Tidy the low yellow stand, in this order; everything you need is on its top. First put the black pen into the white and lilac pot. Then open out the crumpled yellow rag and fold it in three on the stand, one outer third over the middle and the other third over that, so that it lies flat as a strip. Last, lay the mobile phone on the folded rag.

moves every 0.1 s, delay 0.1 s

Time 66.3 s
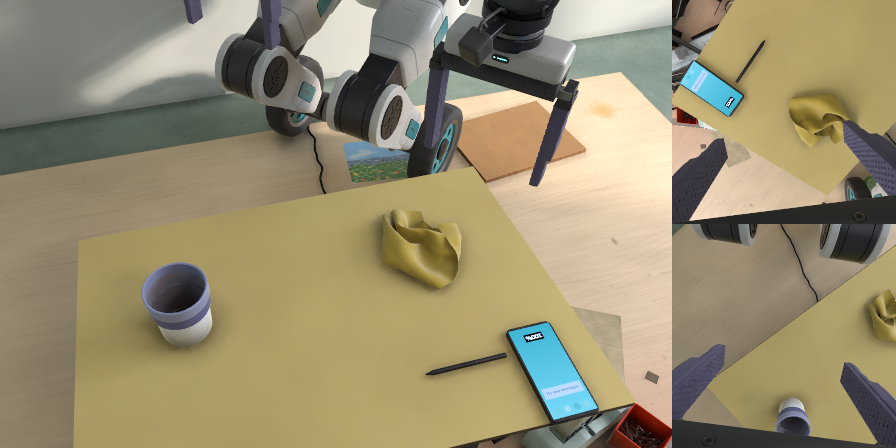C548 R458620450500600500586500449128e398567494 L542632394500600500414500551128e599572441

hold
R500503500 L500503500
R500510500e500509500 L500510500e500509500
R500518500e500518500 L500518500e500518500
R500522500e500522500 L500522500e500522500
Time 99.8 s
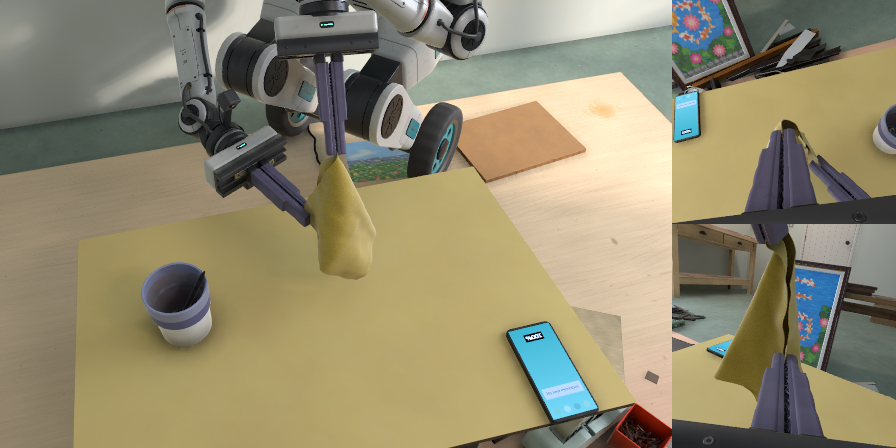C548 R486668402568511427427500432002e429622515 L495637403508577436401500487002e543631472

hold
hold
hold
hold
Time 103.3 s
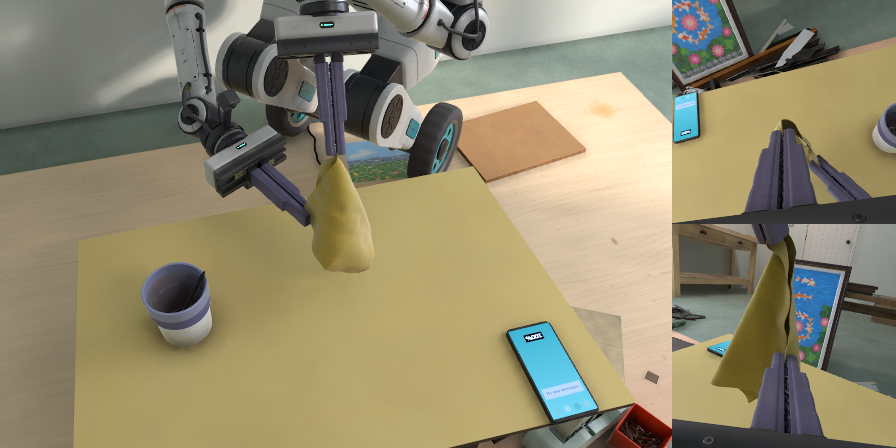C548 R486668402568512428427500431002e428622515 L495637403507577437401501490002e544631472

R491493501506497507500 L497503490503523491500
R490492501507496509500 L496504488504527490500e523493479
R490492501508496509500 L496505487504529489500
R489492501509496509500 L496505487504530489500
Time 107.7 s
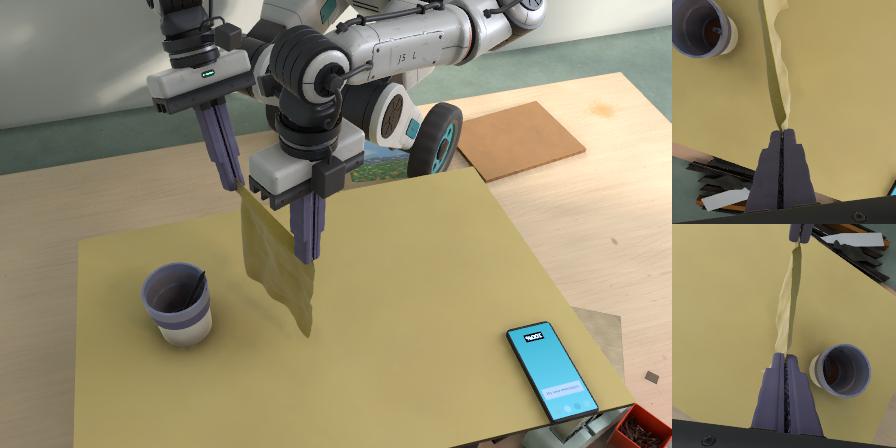C548 R459653404521590461423490437002e424540480 L486653373496600492575508565002e546597425

hold
hold
hold
hold
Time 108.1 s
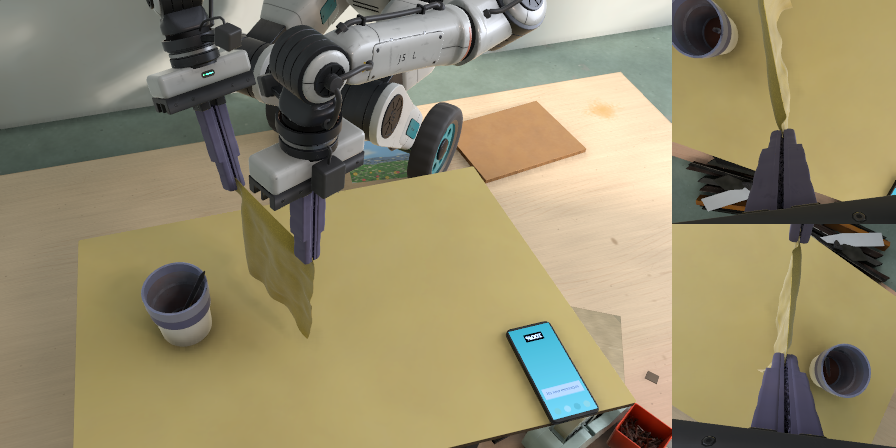C548 R459653404521590461423490437002e424540480 L486653373496600492575508565002e546597425

hold
hold
R500504500 L499504500500501499500
R500508500 L499509500
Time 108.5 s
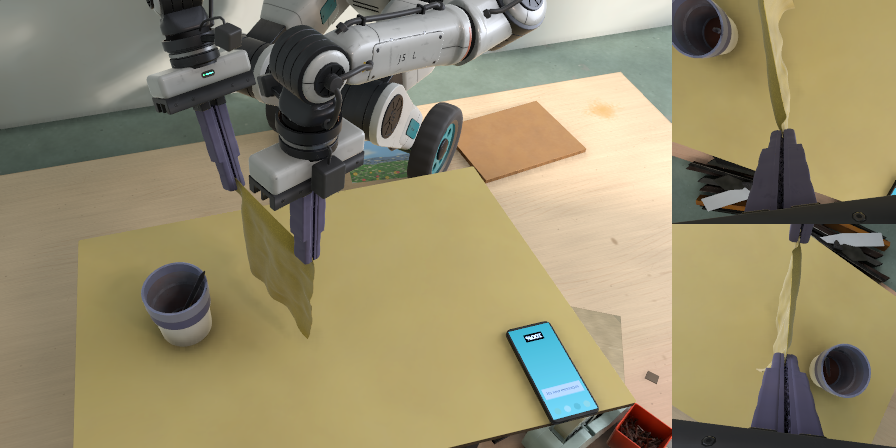C548 R459653404521590461423490437002e424540480 L486653373496600492576508565002e546597425

R501514500500500499500e492516499 L501514500
R503517502500499498500 L504517502
R508519508500499497500e495516499 L509519507
R514518513e500511499 L515519513501500499500
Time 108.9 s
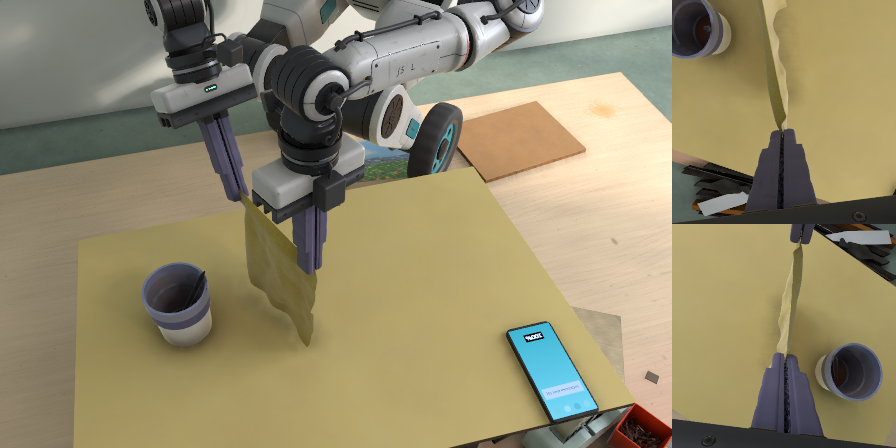C548 R461660405523589462423492436002e421546479 L487660373497600492576508564002e546598426

R519517517501500498500e504509498 L519517517502500499500
R522517519e509507497 L521516519
R522516519502499497500e509507497 L523516519502500499500
R522517520502499496500e507511497 L522517519
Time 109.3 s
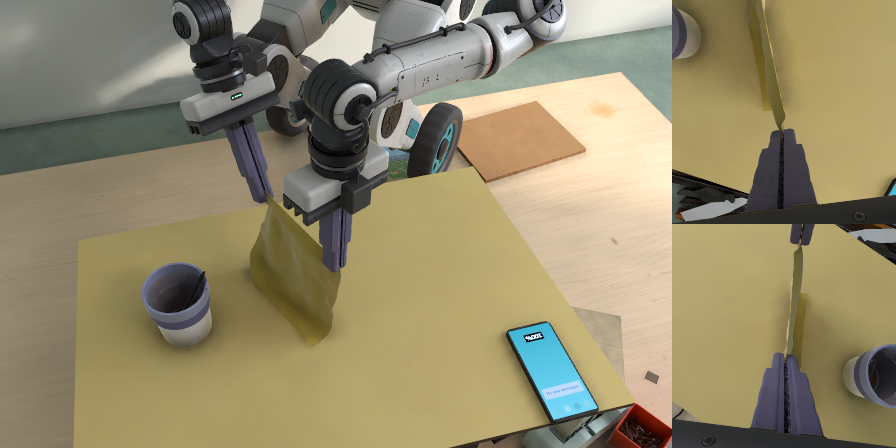C548 R469668412526589463423496436002e423551478 L496667381498600494576506565002e556603430

R521518520503499496500e500516499 L521518519502500499500
R522518519504499496500e496521501 L522519519502500499500
R521518518503499495500e490527503 L522518518502500499500
R521519519503498495500e488531505 L521519519502500499500
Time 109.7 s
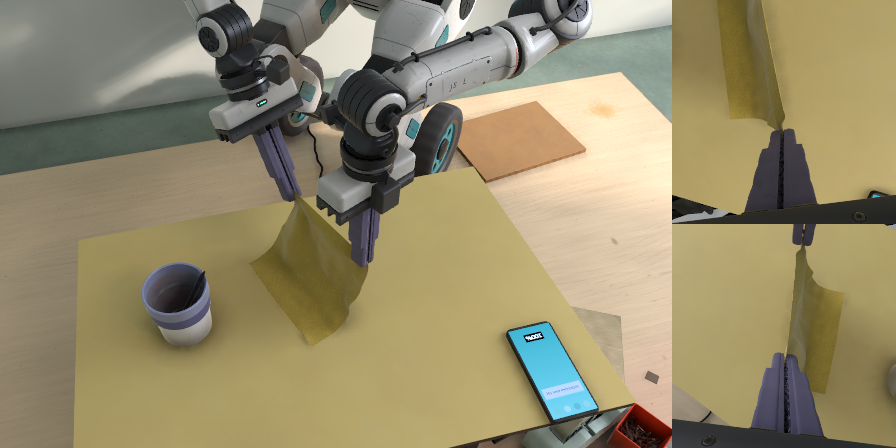C548 R479676421532589468424504435002e424557478 L506676389499600496576503565002e566606435

R521518519504498495500e489531507 L521518519502500499500
R520518518504499495500e490533509 L521518518
R520519517504499495500e493536510 L520519517502501500500
R518519516504499496500e496536511 L519519516
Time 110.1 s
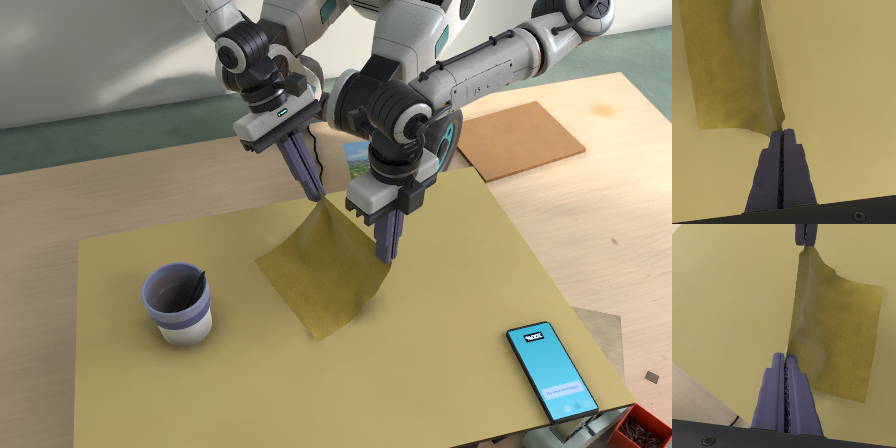C548 R489684429540588473427513433002e419572481 L515684397500600499576501565002e575608441

R517518515504498496500e498534512 L517518515501500499500
R514518513503498496500e501531512 L515518513
R513518512504499497500e505526510 L514518512
R513518511504499497500e509522508 L514518512
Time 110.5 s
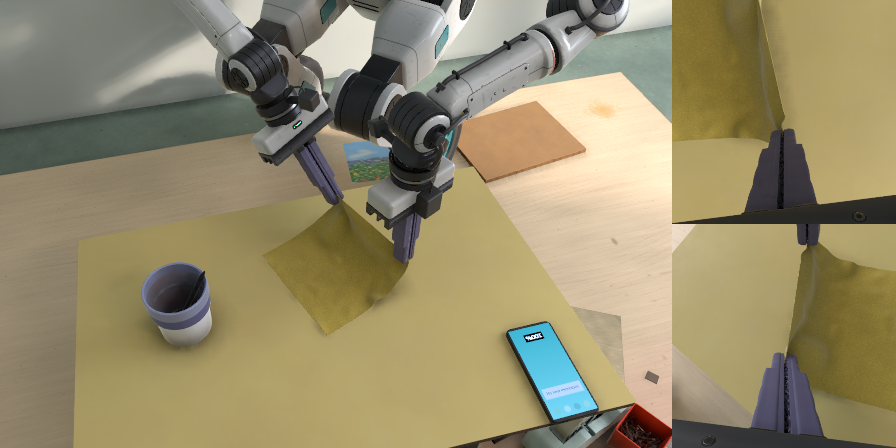C548 R496692435545587480429521433002e419587486 L523692404501600500576499565002e582608445

R514518512504499497500 L513518512
R514517512504499497500 L513518511
R512517511504499497500 L513518511
R511516509504499498500 L511516510
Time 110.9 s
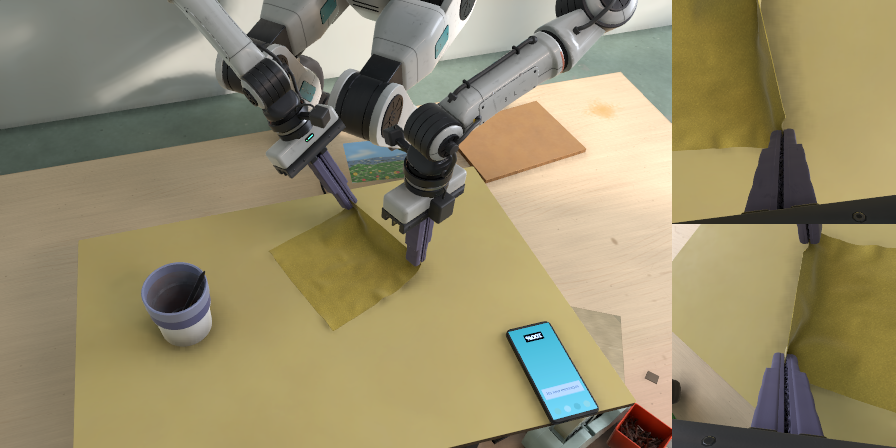C548 R502700440550586486432529433002e423596490 L529700409501600500576499565002e586608449

R508512507503499498500 L508511507
R506507505 L506507505
hold
hold
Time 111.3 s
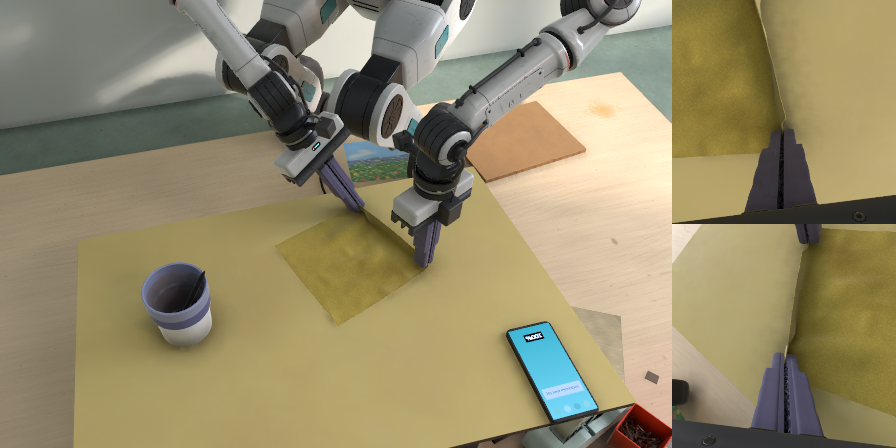C548 R505705443552585489433533433002e428602492 L532705412501600500576499565002e588609452

hold
hold
R497496499500501501500 L496495498501501499500
R494490497499502502500 L492489495502502498500
R490485493498503504500 L487483491503503497500
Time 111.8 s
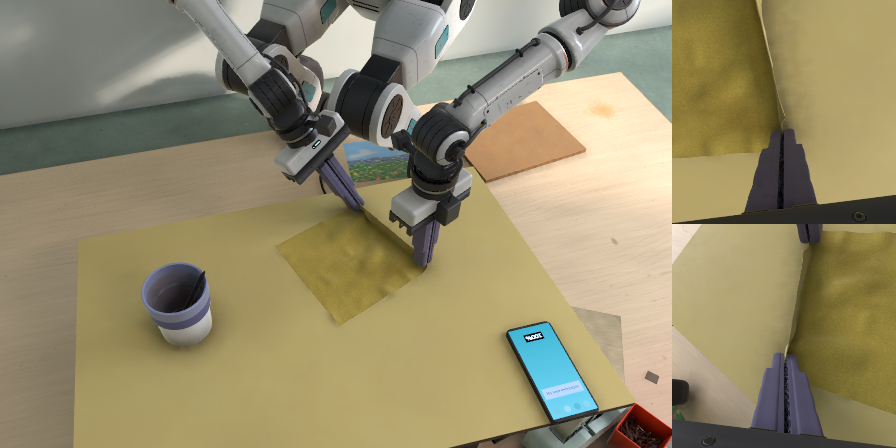C548 R504703442551585488432532434002e427601492 L531703411502600501577498564002e588609451

R487483491497504505500e488477489 L483482487504503495500
R484485489497505505500e488483494 L478486485505503494500
R482491488497505505500e489492499 L475491484504504495500
R482499487497505505500e492500503 L475499482503504495500
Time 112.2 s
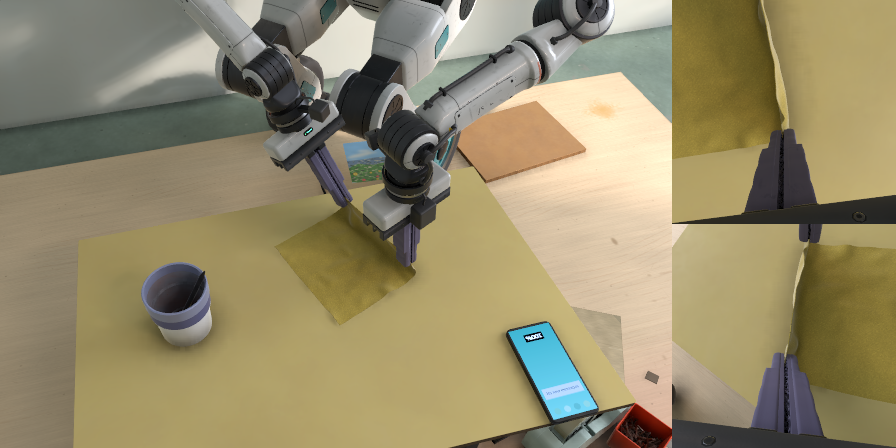C548 R498697438544588481426524437002e422593488 L522696405509599507580489559002e577610445

R482506487496505505500 L476506483504504495500
R484511489497504504500 L479510486503503496500
R488514491498503503513 L483513488501502498513
R491515494499502502500 L488515491500501499500
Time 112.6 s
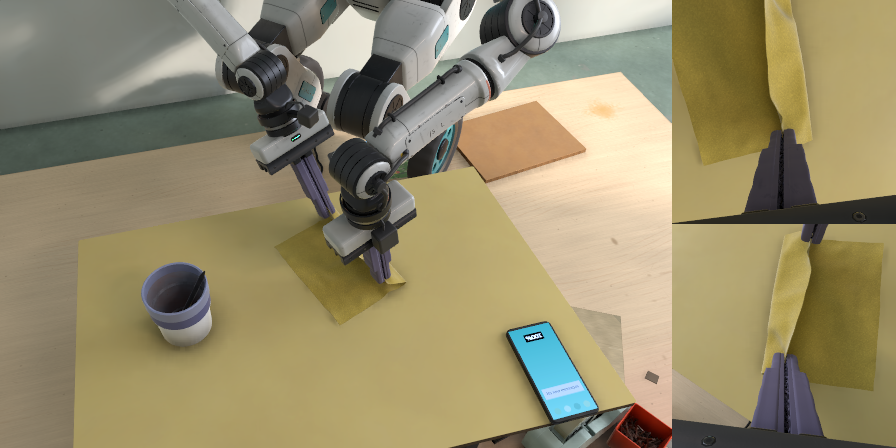C548 R491700433536590475420516442002e420593489 L512699399516598512581480554002e558611438

R494513496499501501500 L491513494
R497508498 L495508496
R499504499 L498503498
R498500498 L499500499
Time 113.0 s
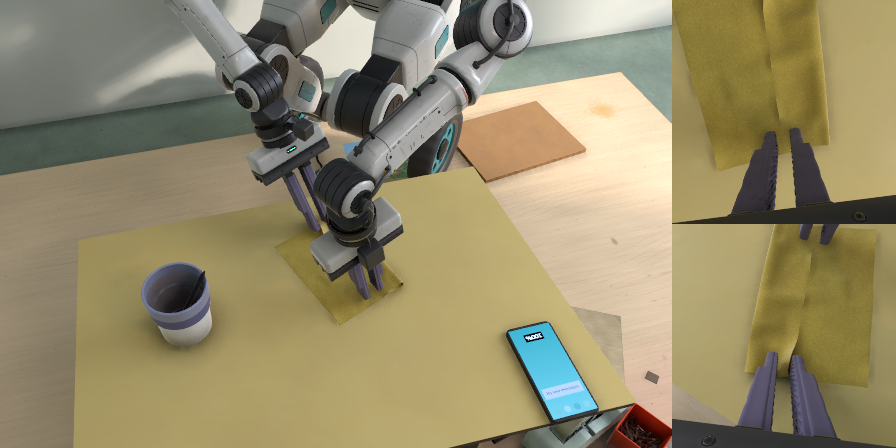C548 R488705432535590474419514443015e423597490 L509704396517598512582479554015e548612437

R498498498500500500504 L498498499500500500504
R494493495 L494493496
R488488491500500502509 L489489491499500501509
R479487482501501505500 L481489483496500505500
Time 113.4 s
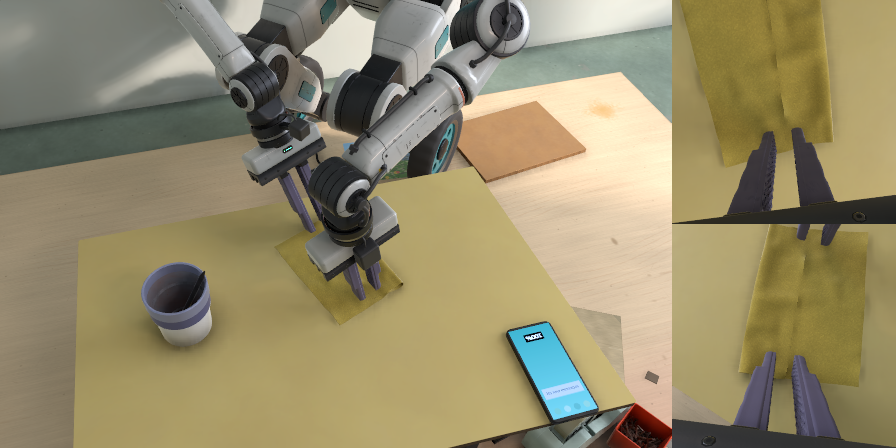C548 R486702430534590474419514443027e422596490 L507702395517598512582480554027e547611436

R473489475502502507500 L475491477494500509500
R476492475502501508500 L477494479494500509500
R482495481502500507500 L483496484495500507500
R489498489 L491498491497500504500
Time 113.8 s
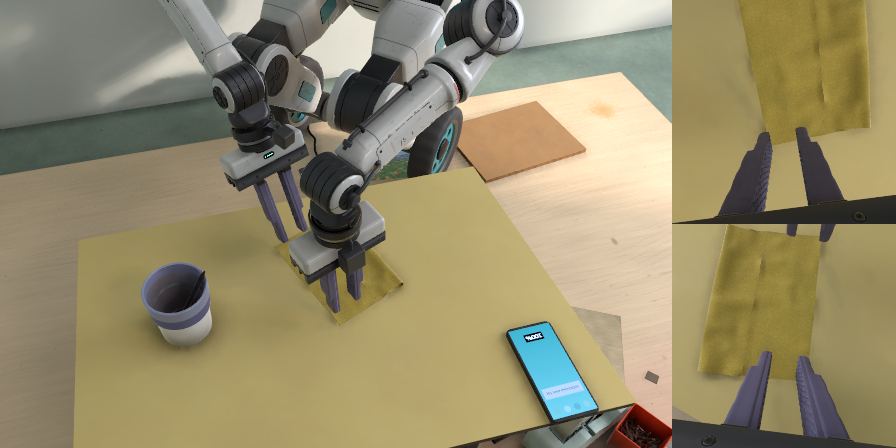C548 R476698420524594476417507444028e423592487 L497698386505600504583493555028e544609435

R496500497500501501500
hold
L500500500
L500501500
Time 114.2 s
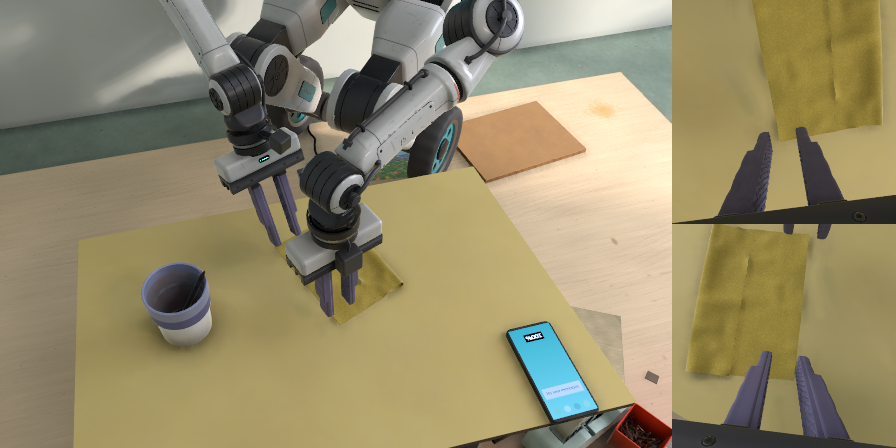C548 R474698419522595476417506445028e424592486 L496698385503600503583496555028e544609435

R499504498 L500506500499499500500
R498510497 L500511501499498500500
R498515497 L500516501500498500500
R499516497 L501518501500498500500
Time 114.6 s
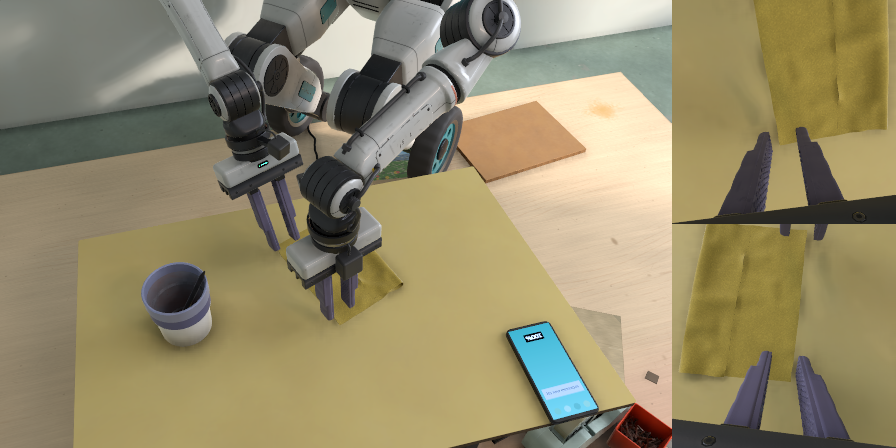C548 R473701418522595476417506445028e426593487 L496702385503600502582497557028e544610435

R499513498 L500514501499498500500
R499508499 L500508500
hold
hold
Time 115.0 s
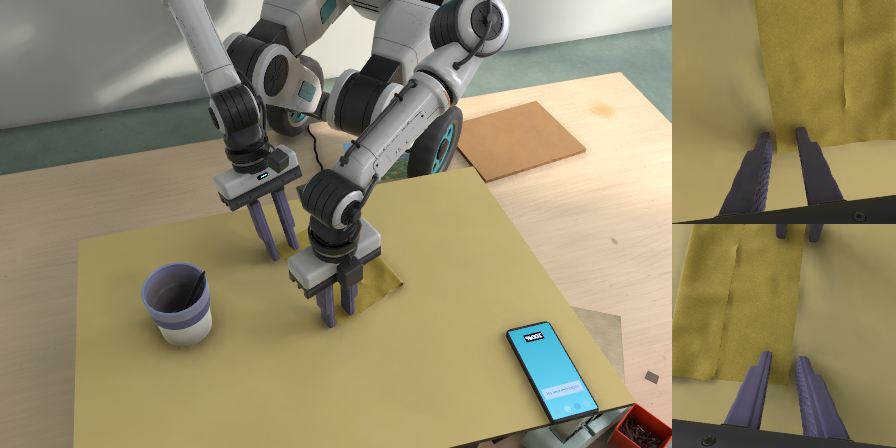C548 R473706417522595476417506445028e431598489 L496707385503600501581497559028e540610436

L500502500
hold
hold
R501501500500500500472 L500502500500500500473
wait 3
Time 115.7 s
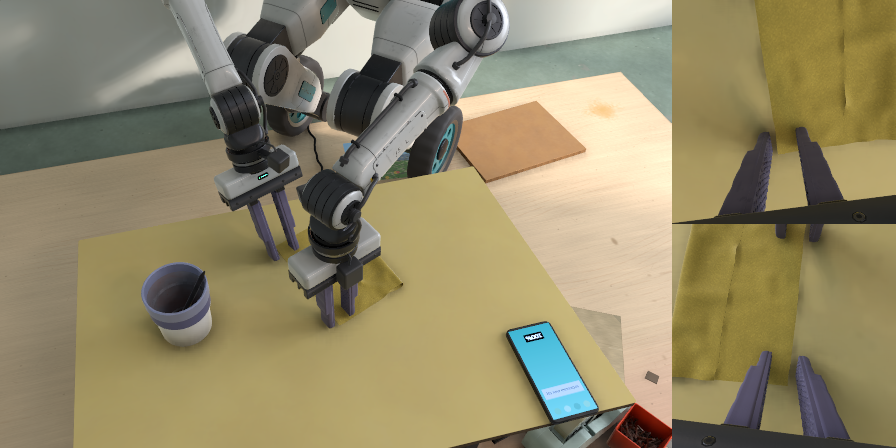C548 R473706417522595476417505445028e432598488 L496707385503600501581497559020e540610436

L501502501
hold
hold
hold
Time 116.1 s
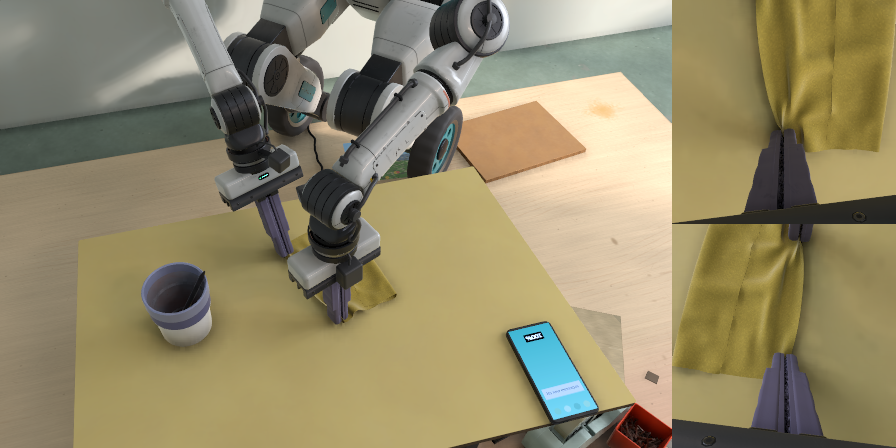C548 R473706417522595476417506445001e432598489 L496706385503600501581497558002e540610436

hold
hold
Re499505504
Re499508506
Re499509507
